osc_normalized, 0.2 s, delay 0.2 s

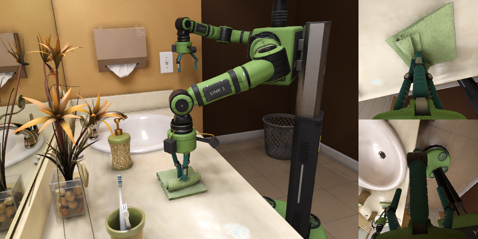R 496 43 1054, 0 0 -100, 0 -100 0, 102. L 171 671 845, 0 0 -100, 76 -65 0, 8. Camera -198 1319 1272, 48 -82 -32, -87 -49 -4

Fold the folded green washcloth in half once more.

[0.000, 0.000, 0.000, 0.000, 0.000, 0.000, -1.00, 0.130, -0.113, 0.143, 0.000, 0.000, 0.000, 0.90]
